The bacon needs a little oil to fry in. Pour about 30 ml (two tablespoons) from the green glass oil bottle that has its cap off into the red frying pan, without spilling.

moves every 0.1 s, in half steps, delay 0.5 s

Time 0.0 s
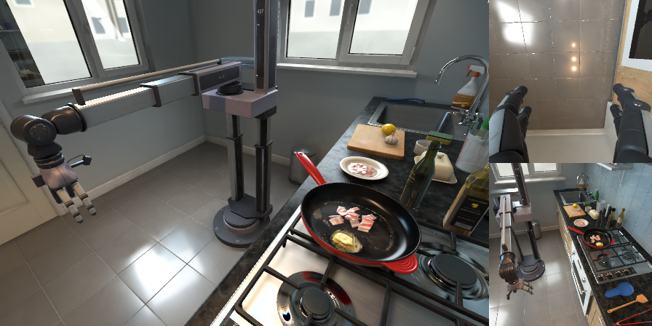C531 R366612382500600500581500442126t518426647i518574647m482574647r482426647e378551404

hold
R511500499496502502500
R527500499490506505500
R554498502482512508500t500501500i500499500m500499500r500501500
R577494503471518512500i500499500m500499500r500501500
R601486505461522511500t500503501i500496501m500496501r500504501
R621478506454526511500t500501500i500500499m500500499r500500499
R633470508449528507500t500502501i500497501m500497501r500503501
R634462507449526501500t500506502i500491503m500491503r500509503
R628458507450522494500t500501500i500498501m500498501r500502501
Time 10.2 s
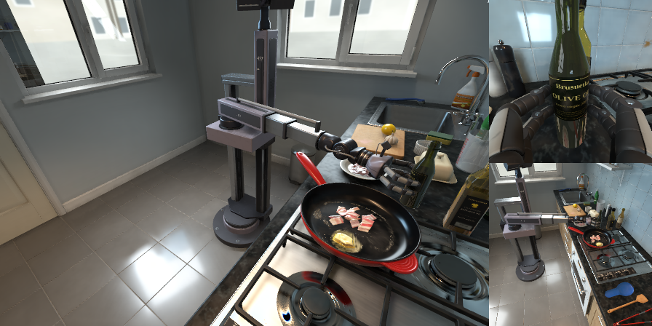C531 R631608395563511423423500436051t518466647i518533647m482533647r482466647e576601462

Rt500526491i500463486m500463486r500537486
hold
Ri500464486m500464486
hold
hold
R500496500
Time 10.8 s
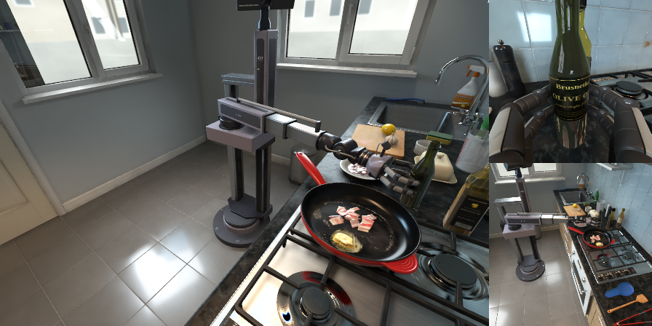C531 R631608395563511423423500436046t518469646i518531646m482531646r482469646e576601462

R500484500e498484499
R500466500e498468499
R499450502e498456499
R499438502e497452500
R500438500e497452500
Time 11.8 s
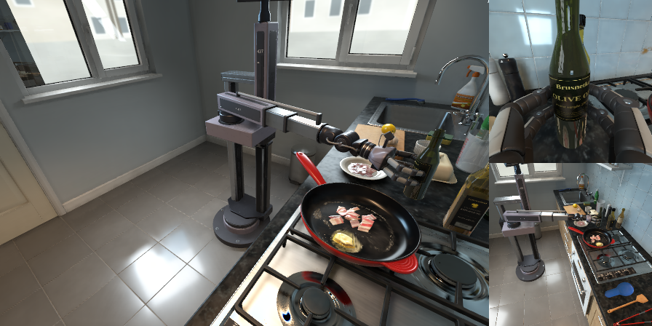C531 R631596395563509423423500436045t518469646i518531646m482530646r482469646e576591462

R500488500e500486497
hold
hold
hold
hold
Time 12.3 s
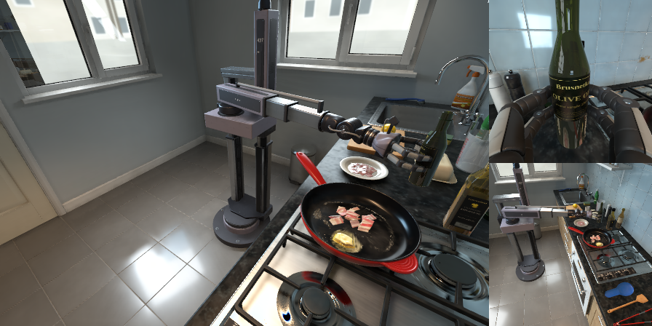C531 R631585395563510423423500436045t518469646i518531646m482530646r482469646e576579462

R494500500503500497500
R486500501508502491500
R476500500513502485500
R467500501518504479500
R463502500521504476500
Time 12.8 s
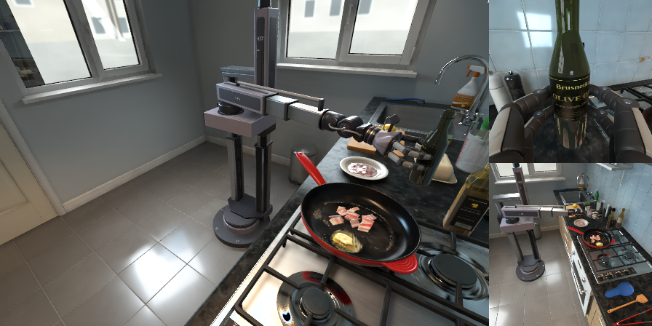C531 R631585395563511423423500436045t518469646i518531646m482530646r482469646e576579462

R460504500524504475500
R463506500524504475500
R463508500525504474500
R466508500526504475500
R466508500526504475500
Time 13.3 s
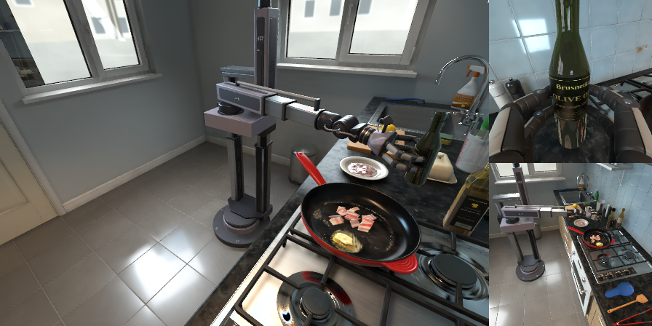C531 R624586395563511423423519439045t518469646i518531646m482531646r482469646e570579462

R467508501525504477500
R469506500525504477500
R470506498526502475500
R472506499526502475500
R473506501526502475500
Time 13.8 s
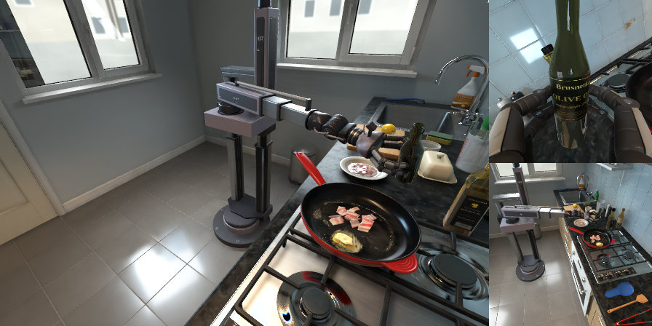C531 R615588395563515424428549450045t518469646i518531646m482531646r482469646e562579462

R476504500525502477500
R477504499524500475500
R479502500525498474500
R482500500525498474500
R484500500524498475500
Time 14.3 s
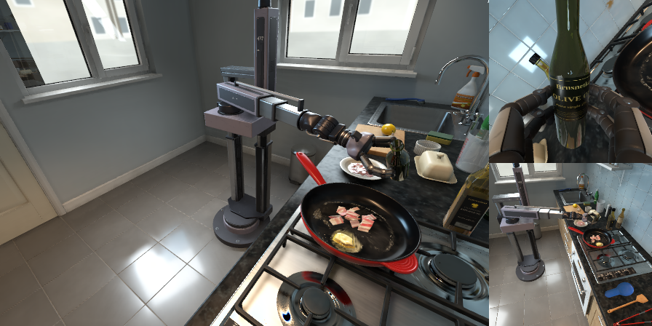C531 R608590395565518426441573466045t518469646i518531646m482531646r482469646e554579461

R487498500524498475500
R487496500521498479500
R492496501518496482500
R494496500512496486500
R497496500508498491500
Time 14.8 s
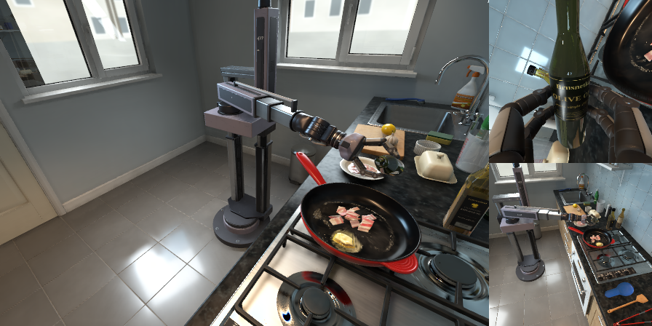C531 R603590395570519431459590483045t518469646i518531646m482531646r482469646e548579459

R500498500505500494500t500526491i500462485m500462485r500537485
R500498500
hold
hold
hold
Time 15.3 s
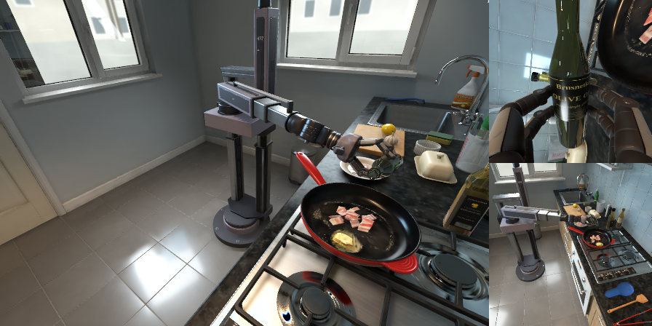C531 R601590395574518435473596495045t518469646i518531646m482531646r482469646e544579457

hold
hold
hold
hold
hold
